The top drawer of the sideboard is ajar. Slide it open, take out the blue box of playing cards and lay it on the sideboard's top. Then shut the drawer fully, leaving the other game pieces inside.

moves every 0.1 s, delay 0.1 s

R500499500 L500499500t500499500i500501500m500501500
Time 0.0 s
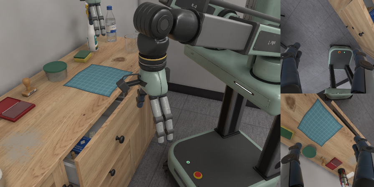C534 R461575489502600501539500408126t500425646i512574647m488574647e479524495 L507599368499600498460501592126t500575645i512426647m488426647e527541383

L500502502501500501500t500488500i500512500m500512500
L499506506501501503500
L499515512503503507500t500489500i500511500m500511500
L498525520505505511500t500492499i500511499m500511499
L497536527507506515500t500494500i500511500m500511500
L495544531508507518500t500494500i500511500m500511500
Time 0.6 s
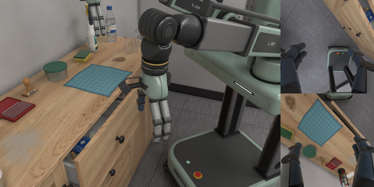C534 R461575489502600501539500408126t500425646i512574647m488574647e479524495 L506604372492600501463496593104t500561646i512440647m488440647e530546385

L494548534509508520500t500494500i500512500m500512500
L493549536509508521500t500493500i500512500m500512500
L493549536509508521500t500492500i500512500m500512500
L492549536509508521500t500492500i500505500m500505500
L492550536509508521500t500491500i500504500m500504500
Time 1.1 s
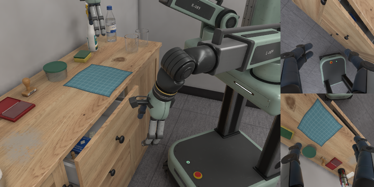C534 R461575489502600501539500408126t500425646i512574647m488574647e479524495 L502624388466593517479475594077t500552646i512458647m488458647e543567391

L492550537510508521500t500491500
L492550537510508521500t500502500
L492548537509508521500t500493499i500509499m500509499
L492548537509508521500t500496500i500501500m500501500
L492549537509508521500t500489499i500506499m500506499
